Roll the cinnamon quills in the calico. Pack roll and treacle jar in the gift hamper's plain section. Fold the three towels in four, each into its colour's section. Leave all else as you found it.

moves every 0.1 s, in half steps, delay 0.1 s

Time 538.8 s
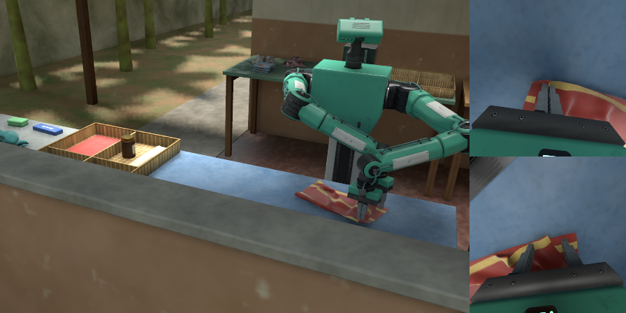C524 R643724637501600499568498426053e563634674 L622722607500600500418500557002e710644625

R491502508500500500500
R495502505502500502494
R497502505502500502500
R495502505500500502494
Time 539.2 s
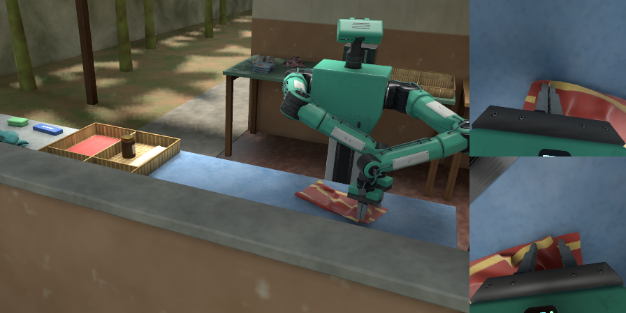C524 R642724638500600500568500426041e563634674 L622722607500600500418500557002e710644625

R493502508500500500500 L500498502
R493502508500500500494
R493500508
R493502508500500500494
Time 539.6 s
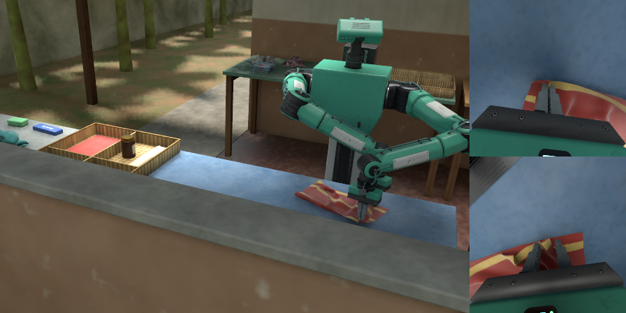C524 R641724639500600500568500426029e562634674 L622722607500600500418500557002e710644625

R492502510
R492502510500500500494
R493502508
R493502508500500500494
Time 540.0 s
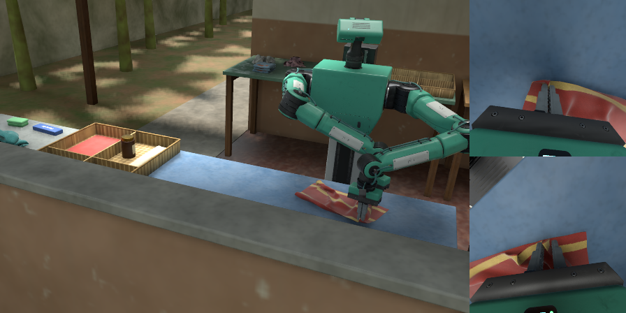C524 R640724640500600500568500426017e561634674 L622722607500600500418500557002e710644625

R493500508
R493502508500500500497
R493502508
R495500505500500500497
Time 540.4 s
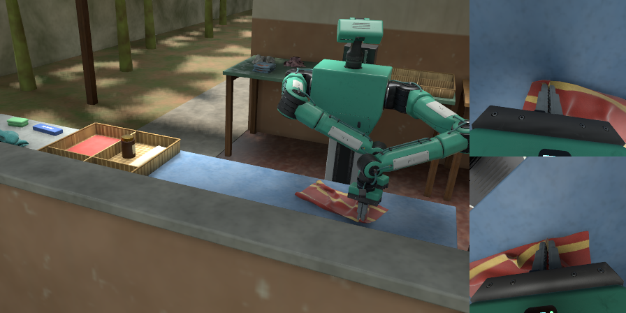C524 R639724641500600500568500426006e560633675 L622722607500600500418500557002e710644625

hold
R498502502
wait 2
R498496502500498500504 L498496500
R500490500
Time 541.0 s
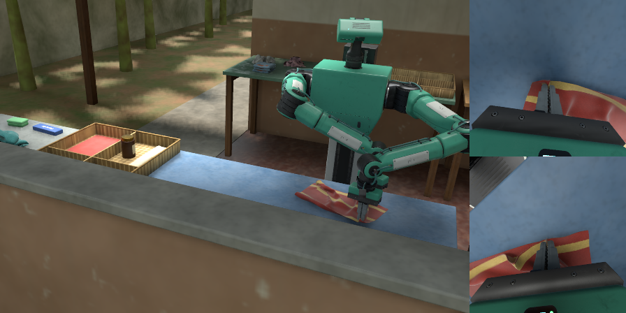C524 R639724641500600500568500427003e560633675 L622722607500600500418500557002e710644625

R502488500500498500500 L498496500500502500500
R504486499500496500500 L498496500
R505492495500494500500 L498496500
R508498490500494500500 L498498498
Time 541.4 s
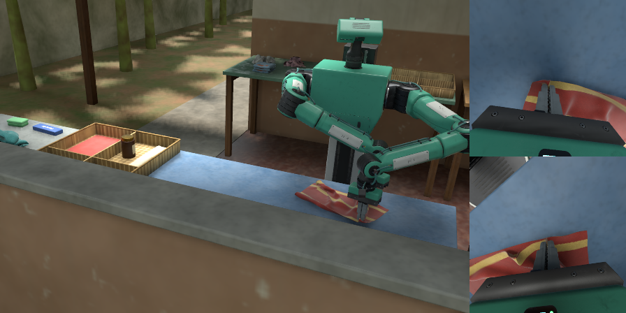C524 R639722640500600501570501429003e560633675 L622721606500600500418500557002e710644625

R512500489500494498500 L500498498
R512500491500492498500 L500498498
R510500492500492500500 L500498498
R510500492498492500500
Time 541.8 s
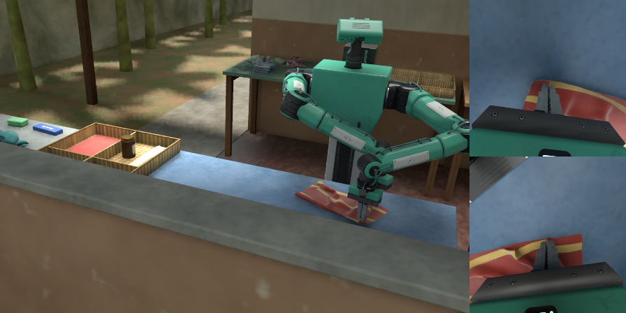C524 R642722638500600501574501433003e563635674 L622721605500600500418500557002e710644625

hold
hold
R498498502
hold
hold
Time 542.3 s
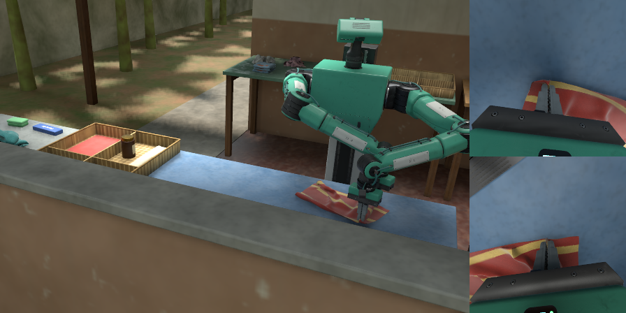C524 R643723637500600500575500434003e564635674 L622722605500600500418500557002e710644625

R503498495500502500500 Le500510500
R508498490500504498500
R510498488500504498500
R508498488498504498500
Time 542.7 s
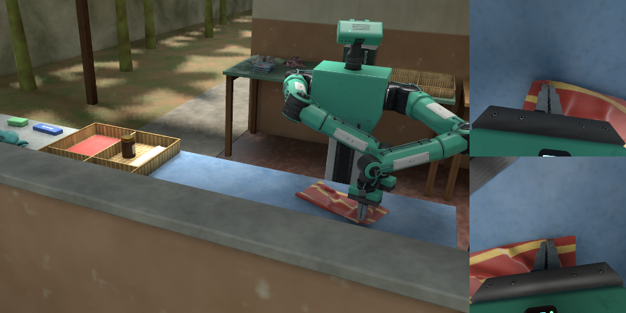C524 R644722634501600500574500432003e565636674 L622722605500600500418500557002e710645625

R503502495
R500504500497500497500
R498504500497500497500
R497504503
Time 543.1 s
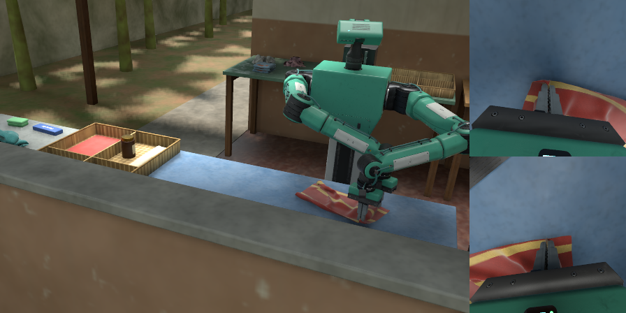C524 R645724633502600498573497432003e565637674 L622722605500600500418500557002e710645625

hold
R500500502
hold
hold
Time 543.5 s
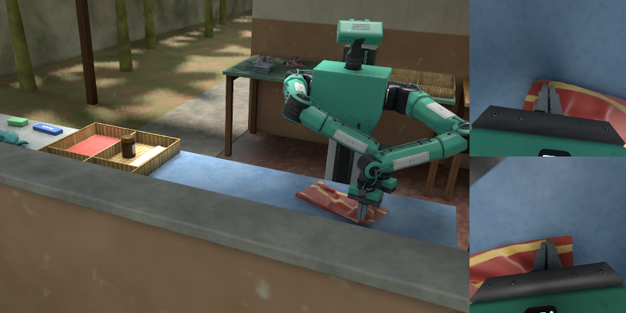C524 R645724633502600498573497432003e565638674 L622722605500600500418500557002e710645625

hold
R498500502
R500500502498500500514
R502500500500500500507
R504500499500500500514
R503500497
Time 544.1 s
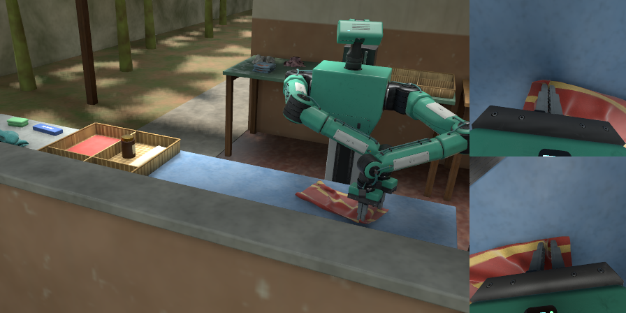C524 R645724633502600498573497432011e566638674 L622722605500600500418500557002e710645625

R505500495500500500513
R505500497
R505500497500500500506
R505500497
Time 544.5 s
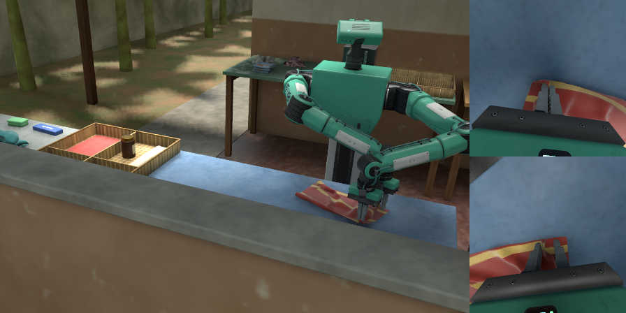C524 R647724632502600499573498432030e568638674 L622722605500600500418500557002e710645625

R503502497500500500507
R505502497
R505502497500500500507
R505502497
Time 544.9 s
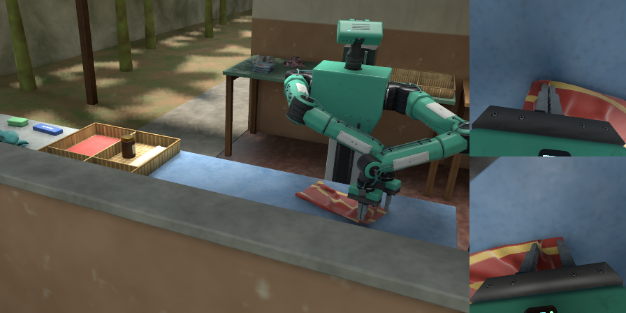C524 R648724631501600499573498432044e570639673 L622721605500600500418500557002e710645625

R503502497
hold
R502500500
hold
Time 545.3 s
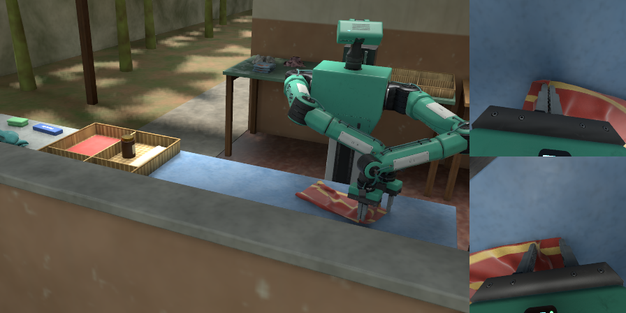C524 R648724630501600499573499432044e571640673 L622722605500600500418500557002e710645625

R500502502
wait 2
R500502502500500502500
R500504502503500503500
R498504502503500503500
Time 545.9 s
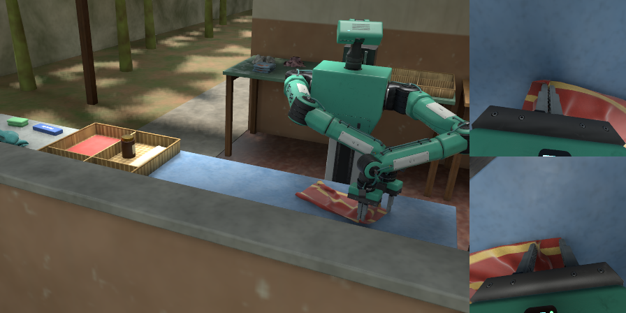C524 R649724630500600500573500432044e572640673 L622722605500600500418500557002e710645625

R498504502
R498506502
hold
R498506502500502500495
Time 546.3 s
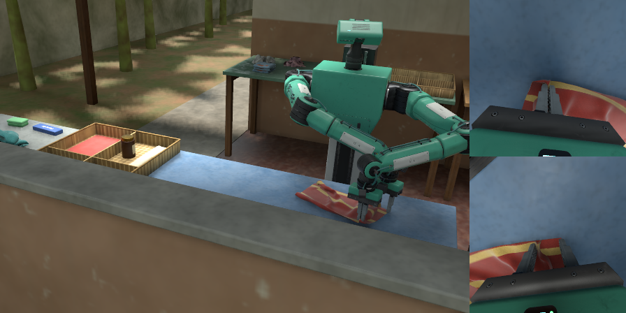C524 R649724630499600501573501432044e573640673 L622721605500600500418500557002e710645625

R497506503
R495506505500500500495
R495506505
R495506505500500500496
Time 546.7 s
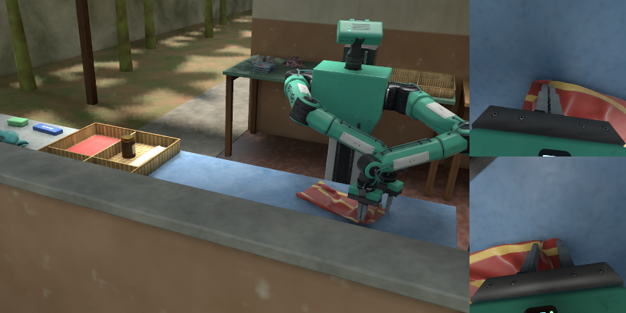C524 R648724630499600501573502431034e572640673 L622722605500600500418500557002e710645625

R493506508
R493506508500500500495
R493506508
R493506506500500500496
